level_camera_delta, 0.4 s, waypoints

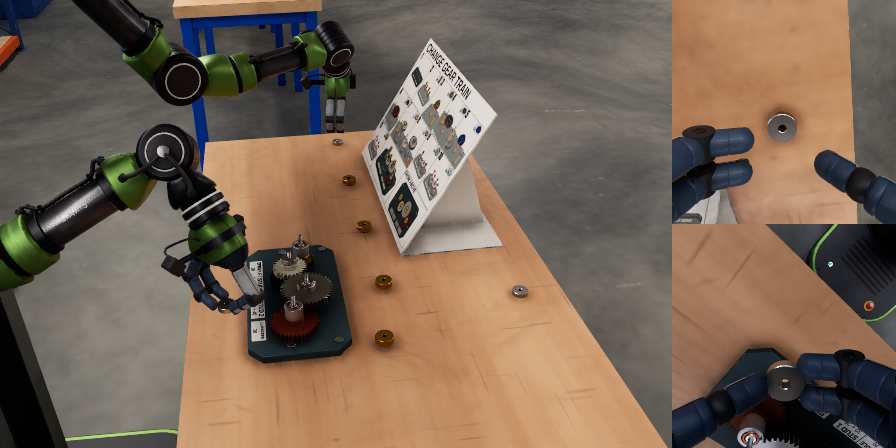R -168 605 737, 0 100 -1, -81 0 59, 18, tips 0 -19 128, 12 16 130, -12 17 130. L -7 657 1470, 0 100 0, 14 0 99, 38, tips 0 28 129, 12 -27 131, -12 -27 131. Base. Camera 698, -1 53 85, 100 2 0

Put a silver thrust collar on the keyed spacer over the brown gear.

R560493532499480499485t500502499i500497498m500498499 L500500500500500500501t500500500i500500500m500500500 B500500500
